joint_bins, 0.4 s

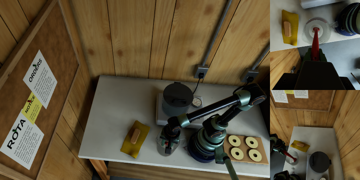R joints -19 -21 137 64 123, 238 80 198, -1 0 -100, -97 26 1, 24. Camera 365 428 1112, 5 -59 -81, -99 -10 1

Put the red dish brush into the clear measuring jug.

128 128 128 128 128 148
